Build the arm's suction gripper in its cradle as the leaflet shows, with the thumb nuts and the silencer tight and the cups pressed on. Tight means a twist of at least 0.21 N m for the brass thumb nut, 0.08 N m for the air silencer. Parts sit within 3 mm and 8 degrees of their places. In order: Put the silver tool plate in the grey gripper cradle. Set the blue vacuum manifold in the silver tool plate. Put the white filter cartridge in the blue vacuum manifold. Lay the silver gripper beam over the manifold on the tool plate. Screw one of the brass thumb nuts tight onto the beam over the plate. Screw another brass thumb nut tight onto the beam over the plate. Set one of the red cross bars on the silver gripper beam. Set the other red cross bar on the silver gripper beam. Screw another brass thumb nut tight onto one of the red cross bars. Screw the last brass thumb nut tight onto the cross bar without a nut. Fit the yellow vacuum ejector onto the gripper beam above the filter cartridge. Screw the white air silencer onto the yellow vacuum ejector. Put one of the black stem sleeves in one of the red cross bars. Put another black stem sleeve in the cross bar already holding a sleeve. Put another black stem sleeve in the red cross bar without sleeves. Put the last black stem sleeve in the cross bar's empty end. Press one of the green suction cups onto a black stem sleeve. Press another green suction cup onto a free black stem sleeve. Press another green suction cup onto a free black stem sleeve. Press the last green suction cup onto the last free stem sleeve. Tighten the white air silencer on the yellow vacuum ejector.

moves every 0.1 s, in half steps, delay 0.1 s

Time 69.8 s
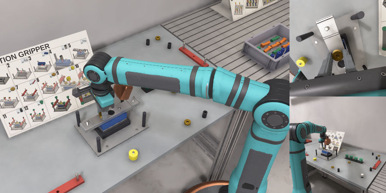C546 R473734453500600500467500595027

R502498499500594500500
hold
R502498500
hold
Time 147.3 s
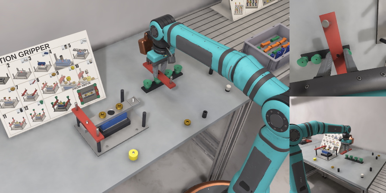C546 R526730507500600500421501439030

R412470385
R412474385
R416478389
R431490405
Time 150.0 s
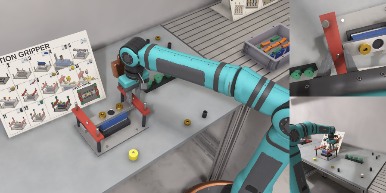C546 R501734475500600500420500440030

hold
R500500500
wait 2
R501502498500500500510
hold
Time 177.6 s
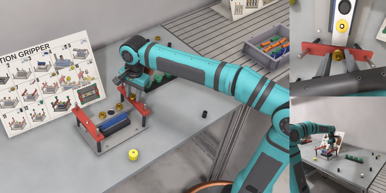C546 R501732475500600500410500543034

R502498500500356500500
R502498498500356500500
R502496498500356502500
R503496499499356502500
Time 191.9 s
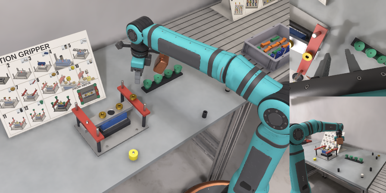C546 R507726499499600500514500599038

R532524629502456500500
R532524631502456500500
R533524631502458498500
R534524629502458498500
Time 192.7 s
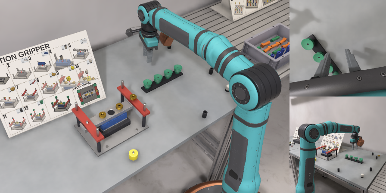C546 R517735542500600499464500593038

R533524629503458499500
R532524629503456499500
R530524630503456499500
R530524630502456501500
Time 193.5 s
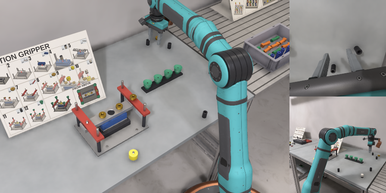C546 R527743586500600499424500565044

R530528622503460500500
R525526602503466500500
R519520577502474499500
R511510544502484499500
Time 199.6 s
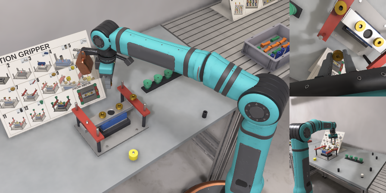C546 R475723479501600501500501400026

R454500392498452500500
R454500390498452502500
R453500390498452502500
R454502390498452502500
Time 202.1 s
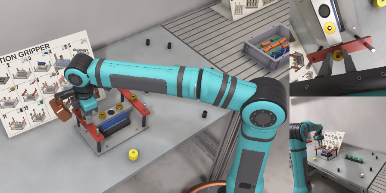C546 R460729444500600500553500415026

R503508499
hold
hold
R503502499500542500500
R503502499500584500500
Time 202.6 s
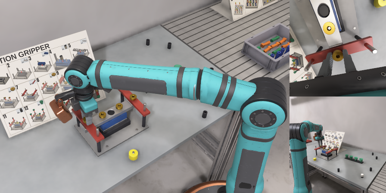C546 R460730444500600500553500415026

R503502499500618500500
R503502499500628500500
R502502498500632500500
R502500500500632500500
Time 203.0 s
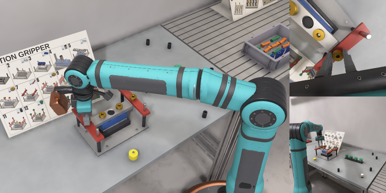C546 R460730444500600500501500400026

R502500500500632500500
R502500499500632500500
R502500499500634500500
R501500499500634500500
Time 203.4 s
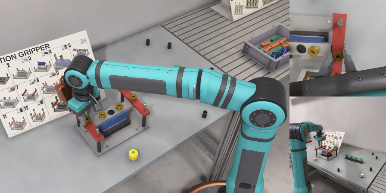C546 R460730444500600500426500433026

R500500500500632500500
R502500501500632500500
R502500501500632500500
R502500500500634500500
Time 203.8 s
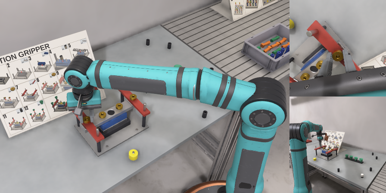C546 R460730443500600500400500502026

R502500502500632500500
R501500502500632500500
R501498502500632500500
R501498502500634500500
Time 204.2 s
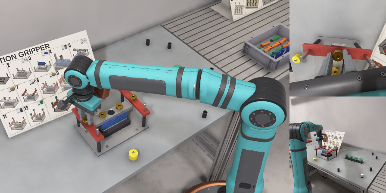C546 R459730444500600500429500570026

R502498501500634500500
R502498501500626500500
R502498501500590500500
R502498500500550500500
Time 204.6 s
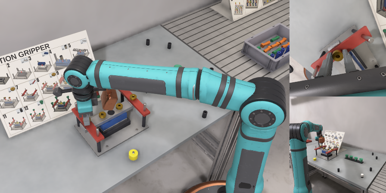C546 R459730444500600500495500600026

hold
hold
hold
hold
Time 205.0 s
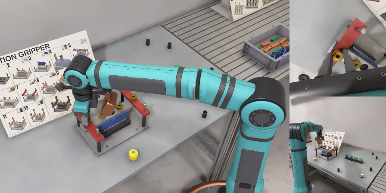C546 R459730444500600500509500600026

R502498500500500500510
R502498500500500500508
hold
hold
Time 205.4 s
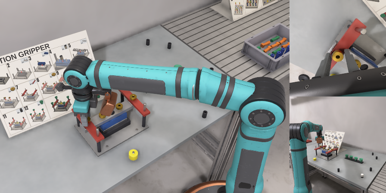C546 R459731444500600500509500600034

R504496500500476500500
R506498499500434500500
R506498500500394500500
R504498500500370500500
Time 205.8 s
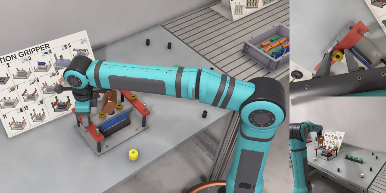C546 R459731444500600500480500598034

R502496498500362502500
R503496499499360502500
R503496499500362500500
R503498500500362500500
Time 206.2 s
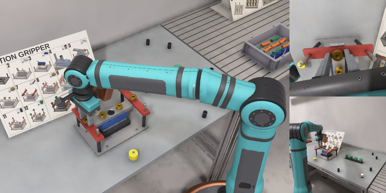C546 R459730444500600499422500562034

R503498501500362500500
R504498499500360500500
R504496499500360502500
R504496500500360502500
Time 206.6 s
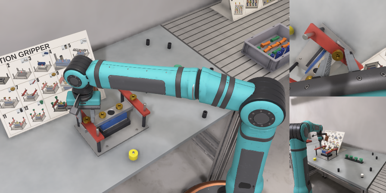C546 R460731444501600500403501477034

R502498500500362502500
R502498501500362500500
R503498500500362500500
R503496500500360500500
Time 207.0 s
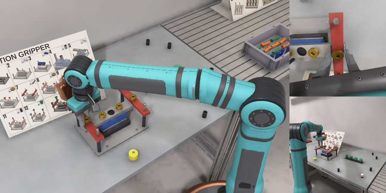C546 R459731444501600500440500420034

R504496500501360502500
R502498499501360502500
R502498500500362500500
R502498500500362500500
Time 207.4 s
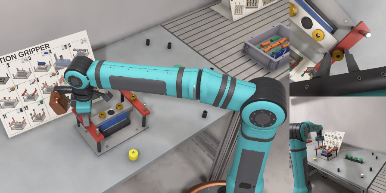C546 R460731444500600501517501401034

R502498501500360500500
R503496499500360500500
R503496500500360500500
R503496500500362500500
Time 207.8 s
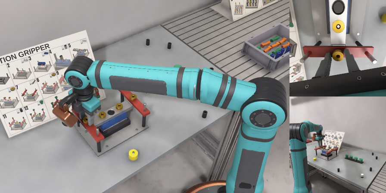C546 R459730444500600501588501453034

R502498499500362500500
R504498499499362498500
R502498498500360498500
R502498500500360500500
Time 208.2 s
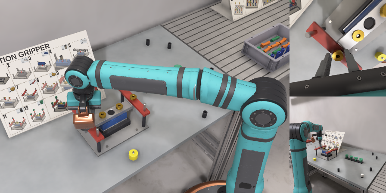C546 R459731444500600500598500520034

R503498499500384500500
R503496499500428500500
R503496500
hold
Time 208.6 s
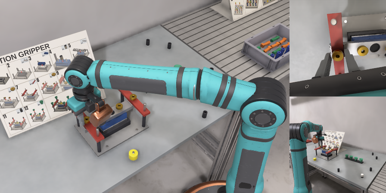C546 R459730444500600500568500573034

R503498500
hold
R503498500500500500481
hold
hold
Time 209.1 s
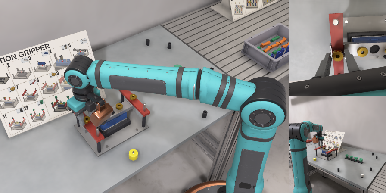C546 R459731444500600500568500574027

hold
R503498500500508500500
R503498500500544500500
R503498500500588500500
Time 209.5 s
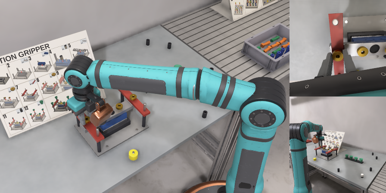C546 R459731444500600500572500569027

R503498500500620500500
R503498500500634500500
R503498499500638500500
R502498499500638500500
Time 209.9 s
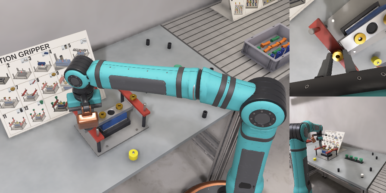C546 R459731444500600500599500514027

R502498500500640500500
R502498500500640500500
R502498499500640500500
R502498499500638500500
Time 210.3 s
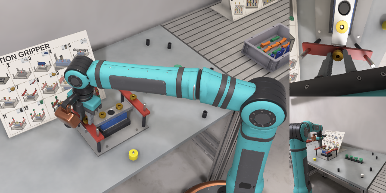C546 R460731444500600500572500431027

R503498500501638501500
R503498499502638501500
R502498501500640500500
R502498500500640500500
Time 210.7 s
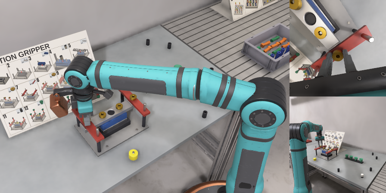C546 R460731444500600500501500400027

R502498500500640500500
R502498500502640500500
R503498501503640501500
R501498502501638502500
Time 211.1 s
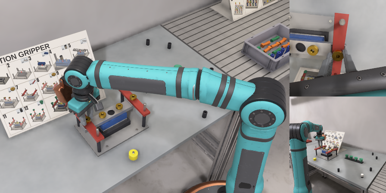C546 R460731444501600500428500431027

R501498501500638500500
R502498501500638500500
R502498501500640500500
R502498500500640500500
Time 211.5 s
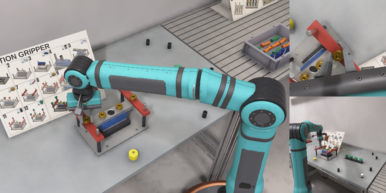C546 R460731444500600499400500493027

R502498502500640500500
R502498501500640500500
R503498501500640500500
R503498500500638500500
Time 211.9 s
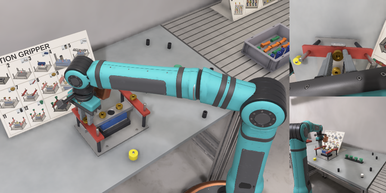C546 R459731444500600500433500575027

R504498501499638499500
R504498500498632499500
R504498501500596500500
hold
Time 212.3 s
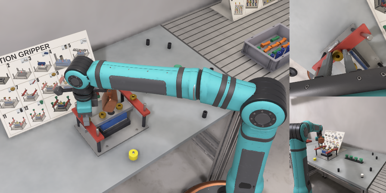C546 R459731444499600500501500600027

hold
hold
hold
hold
R504496500500500500510
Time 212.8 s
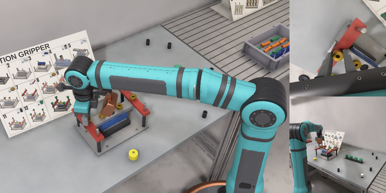C546 R459731444499600500509500600027

R504496500500500500507
hold
hold
R502498500500474500500
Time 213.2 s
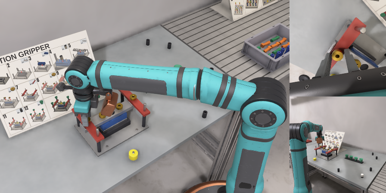C546 R460731444500600500509500600034

R502498500500432500500
R502498500500394500500
R502498500500370500500
R504498499500364500500
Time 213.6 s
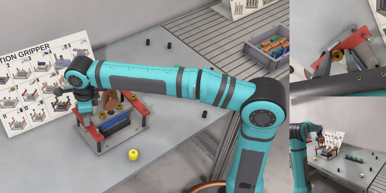C546 R459731444500600500461500592034

R503498499500362500500
R503496499500360500500
R503496500501360501500
R503496501501360502500
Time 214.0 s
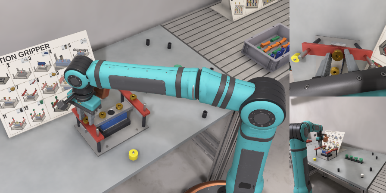C546 R459731444501600499411501545034

R504498499501362502500
R504498499500362500500
R502498500500362500500
R502496500500360500500
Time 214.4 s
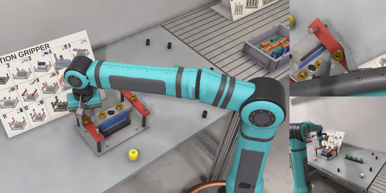C546 R460731444501600500409501458034

R503496499499360502500
R503496500500360503500
R503498500501362501500
R503498501500362500500
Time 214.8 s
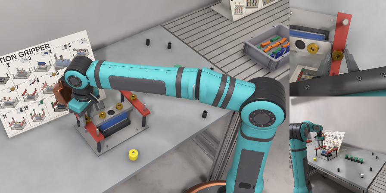C546 R459731444500600500467500406034

R502498499500360500500
R502498500500360500500
R504496498500360500500
R504496499500362500500
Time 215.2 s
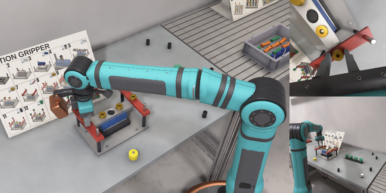C546 R459731444500600501546501411034

R503496499500362500500
R503498500500362500500
R503498500500360500500
R503498501500360500500
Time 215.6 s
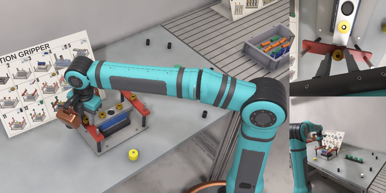C546 R460731444500600501592501461034

R502496499500360500500
R502498500500362500500
R502498498500362500500
R503498499501386498500
